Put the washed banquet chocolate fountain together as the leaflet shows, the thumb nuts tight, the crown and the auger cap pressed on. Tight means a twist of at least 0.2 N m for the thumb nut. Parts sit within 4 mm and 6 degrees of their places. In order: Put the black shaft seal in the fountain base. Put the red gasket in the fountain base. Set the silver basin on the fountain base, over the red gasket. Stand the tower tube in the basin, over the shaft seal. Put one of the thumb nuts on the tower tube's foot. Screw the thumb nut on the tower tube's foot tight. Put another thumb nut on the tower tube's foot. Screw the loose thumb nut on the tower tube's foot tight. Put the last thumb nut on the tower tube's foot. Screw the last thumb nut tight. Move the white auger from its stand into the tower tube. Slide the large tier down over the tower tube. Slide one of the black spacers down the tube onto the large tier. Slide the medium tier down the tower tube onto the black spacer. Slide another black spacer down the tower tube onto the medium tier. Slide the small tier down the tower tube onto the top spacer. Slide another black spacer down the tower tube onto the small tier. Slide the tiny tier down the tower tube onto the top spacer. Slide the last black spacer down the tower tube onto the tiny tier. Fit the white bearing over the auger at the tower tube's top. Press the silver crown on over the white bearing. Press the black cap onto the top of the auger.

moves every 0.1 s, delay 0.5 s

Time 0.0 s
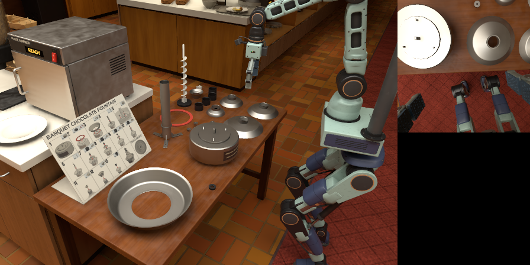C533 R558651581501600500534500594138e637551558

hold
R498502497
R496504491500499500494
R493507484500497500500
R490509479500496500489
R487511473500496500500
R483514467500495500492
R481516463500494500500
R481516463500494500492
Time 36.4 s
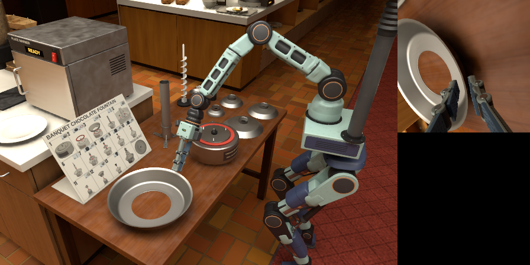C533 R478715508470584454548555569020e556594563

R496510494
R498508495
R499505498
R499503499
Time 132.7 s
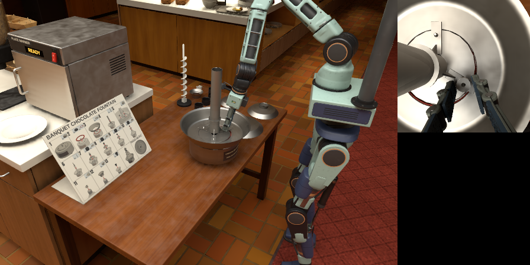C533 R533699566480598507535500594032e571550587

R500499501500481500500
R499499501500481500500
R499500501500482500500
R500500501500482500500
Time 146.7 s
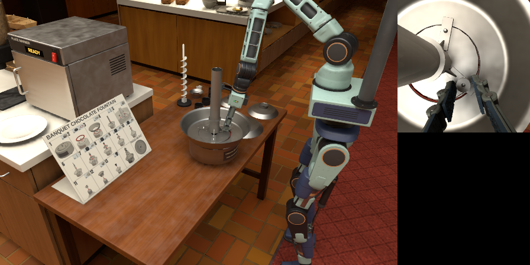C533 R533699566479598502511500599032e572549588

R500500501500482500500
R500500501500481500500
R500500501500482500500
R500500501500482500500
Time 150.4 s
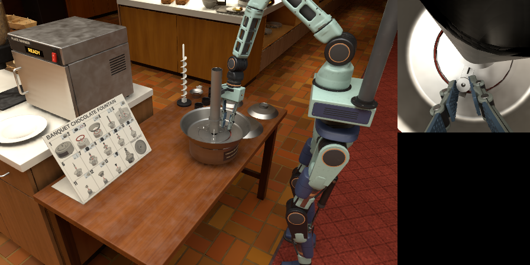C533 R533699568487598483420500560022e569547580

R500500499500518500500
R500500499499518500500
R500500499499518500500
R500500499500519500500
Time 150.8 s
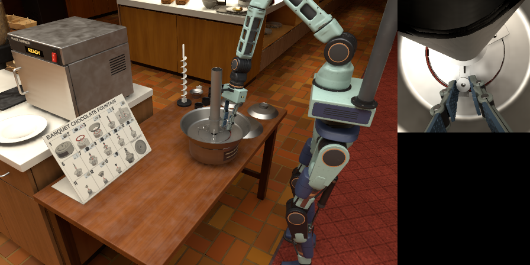C533 R533699568483598487440500580022e570547582

R500500499499518500500
R500500499499518500500
R500500499500518500500e502504508
R500500499499519500500
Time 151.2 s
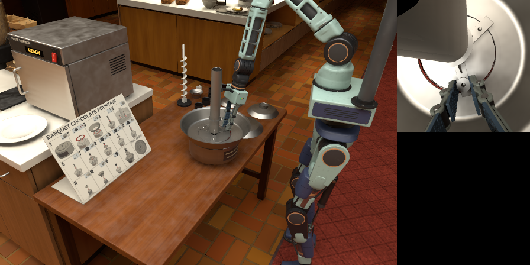C533 R533699567480598493465500594022e572547585

R500500499499518500500
R500500499500518500500
R500500499499519500500
R500500499499518500500e499504504
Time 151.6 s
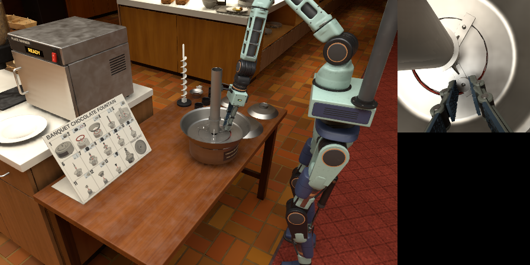C533 R533699567479598499492500600022e572549588

R500500499500514500500
R500500499500511500500
R500500500499506500500
hold
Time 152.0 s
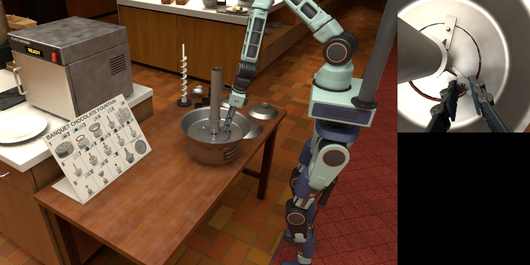C533 R533699566479598504521500598022e572550589

R500500500500500500500
hold
hold
R500500500500500500514
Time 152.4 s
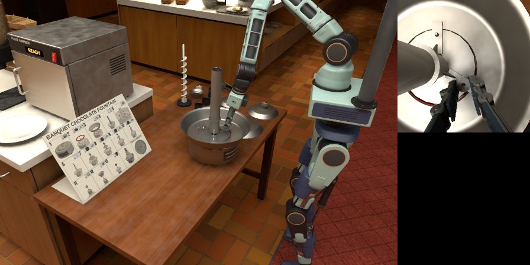C533 R533699566480598508537500593022e571551589

R500500500500500500508
hold
hold
R500500500500499500500
R500500500500492500500
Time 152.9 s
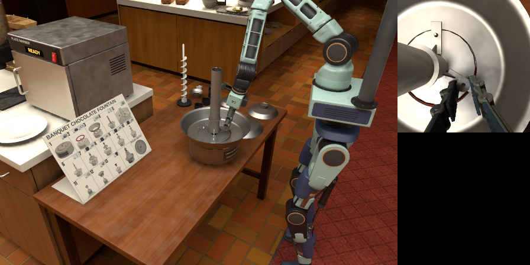C533 R533699566480598508537500593023e571551589

R500500501500484500500
R500500501500475500500
R500500502500469500500e504495500
R500500501500467500500
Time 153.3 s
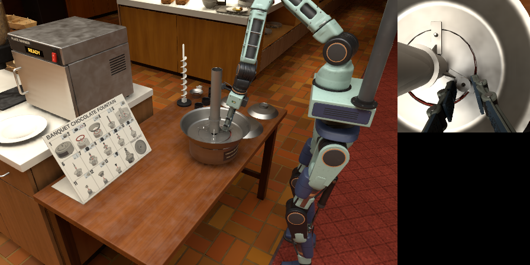C533 R533699566480598507536500593030e571551589

R500500502500467500500
R500500501500466500500
R500500501500467500500
R499500501500467500500
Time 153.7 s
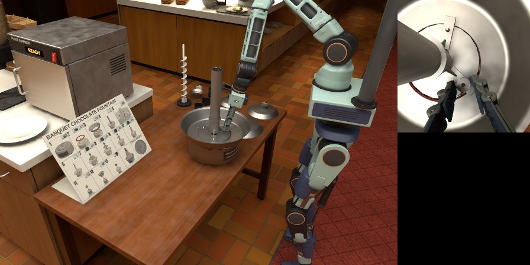C533 R533699566479598500502500600031e572549589

R499500502500466500500
R499500501500466500500
R499500501500468500500
R499500501500474500500
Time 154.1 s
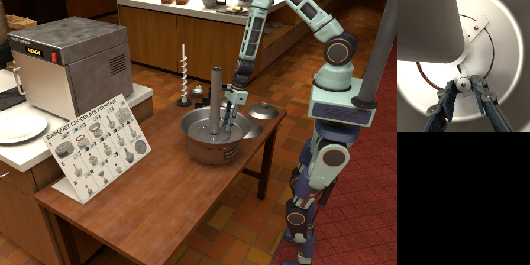C533 R534699567481598490453500588031e571547583

R499500500500480500500
R499500500500489500500
hold
hold
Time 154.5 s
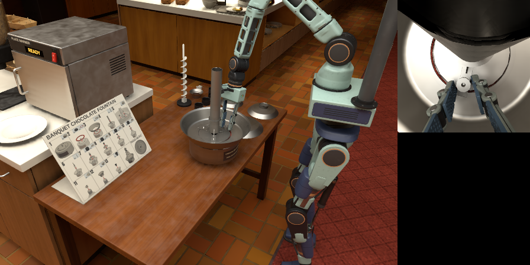C533 R533699568489598482415500553031e569548580

R500500500501501500487
hold
R500500499500500500500
R500500500
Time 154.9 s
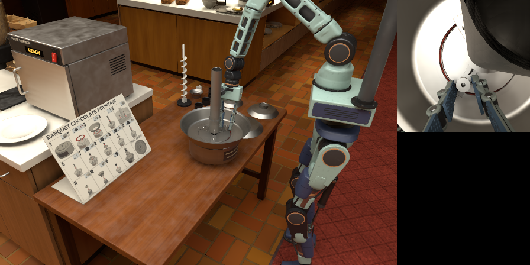C533 R533699569492598480407500536031e568549580

hold
hold
R500500500500508500500
R500500499500517500500
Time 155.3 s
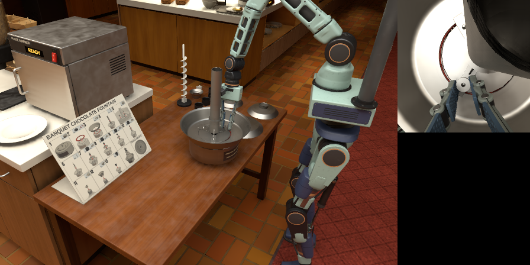C533 R533699568492598480407500537023e568548579

R501500499500525500500
R501500499500530500500
R501500499499533500500
R501500499499534499500
R500500499499533499500
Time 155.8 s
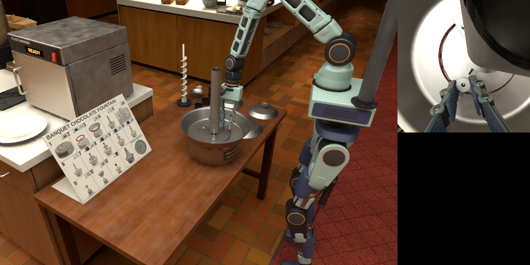C533 R533699568491598481410500544023e568548580

R500500499499533500500e505503515
R500500498499533500500e506506520
R500500498499533500500
R500499498499533500500
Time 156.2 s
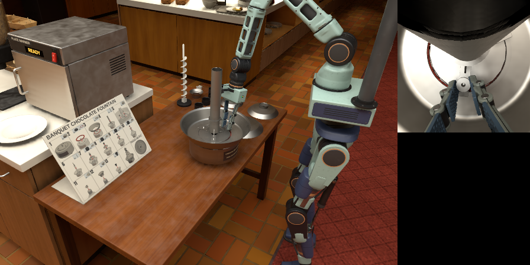C533 R534699568482598487440499580023e571547582

R500499499499533500500
R500499499499527500500e499506506
R499499499499520501500
R500499499499511501500
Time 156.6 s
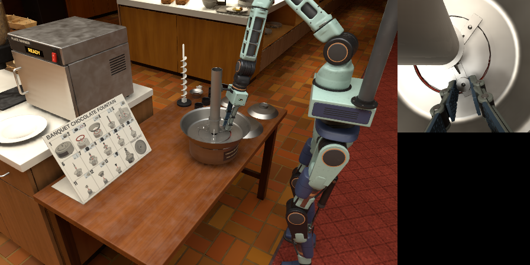C533 R533699567479598498487499599023e572549589

hold
R500499500
hold
hold
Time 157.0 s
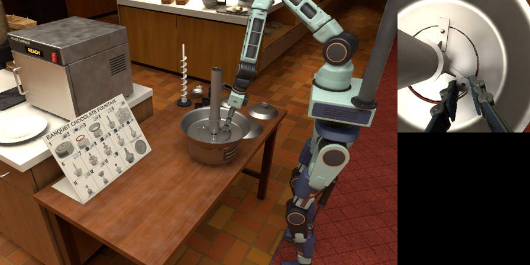C533 R533699566480598507531500595023e572552591

hold
hold
R499498500
hold
hold
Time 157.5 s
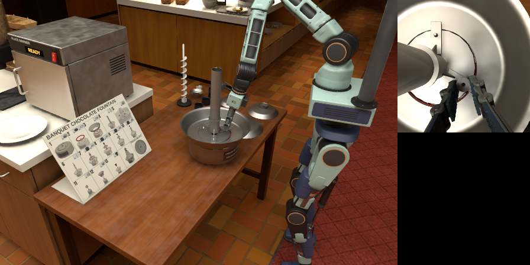C533 R533699566480598508537500593023e572552591

R499498500500500500515
R499498500500500500508
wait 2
R501500500500499500500
R501500500500492500500
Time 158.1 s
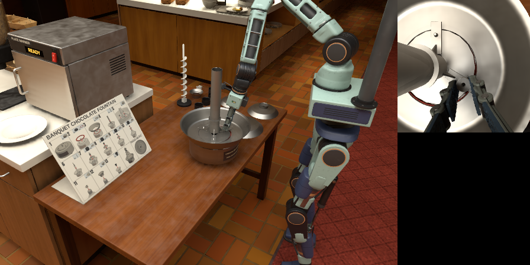C533 R532699566480598508537500593025e572552590

R501500501500484500500
R500500501500475500500
R500501501500469500500
R500501501500467500500
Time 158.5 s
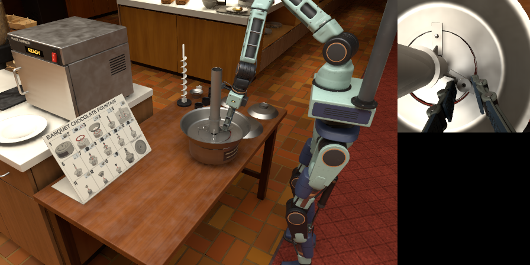C533 R532698566480598507536500593031e572551590

R500500502500467500500
R499499502500467500500
R500500502500466500500
R499500501500466500500
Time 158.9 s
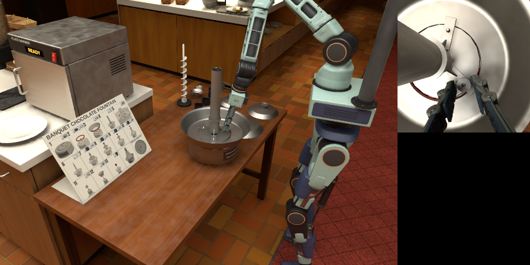C533 R533699566479598500502500600031e573549589

R499500501500467500500
R499500501500467500500e492501487
R500500501500468500500
R499500501501473500500
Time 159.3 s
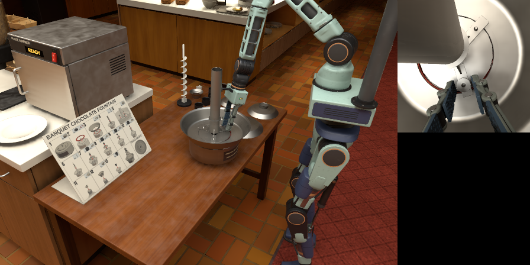C533 R533699567481598489452500588031e571547583

R499500501501480500500
R499500500500489500500
hold
hold
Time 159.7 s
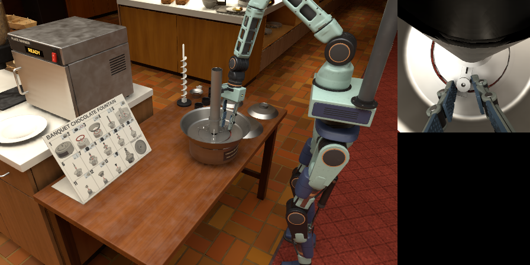C533 R533698568489598481416500554031e568547578

hold
hold
hold
R500501500
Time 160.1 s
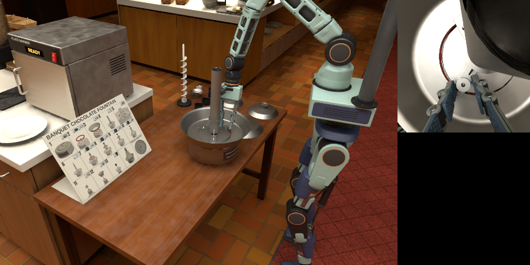C533 R533698569492598480407500536031e567548577

hold
hold
hold
R500500500500500500487
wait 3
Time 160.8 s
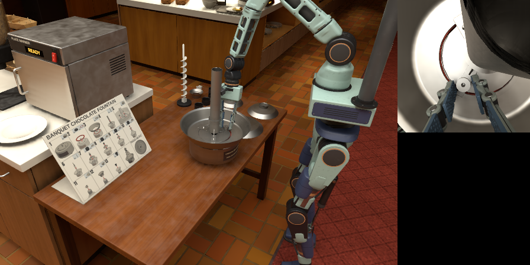C533 R533699568492598480407500537031e567548577

hold
hold
hold
hold
R500500500500508500500
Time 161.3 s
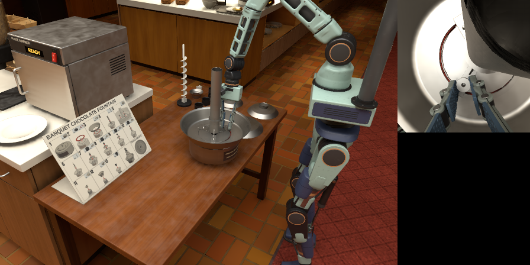C533 R533699568492598480407500537023e567548577

R500500500500517500500
R500500499500525500500
R501500499500531500500
R501500499500533500500
R500500499500534499500
R500500499499534499500
R500500499499533500500
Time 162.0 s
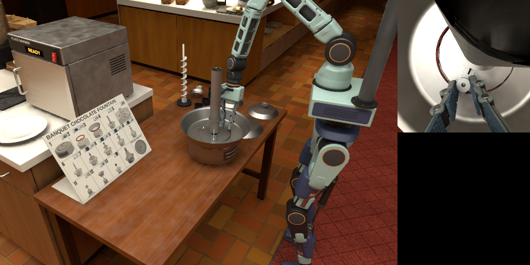C533 R533699568488598482418500557023e568547579

R500500499499533500500e509508526
R500500499499533500500
R500500499499533501500
R500500499499532501500
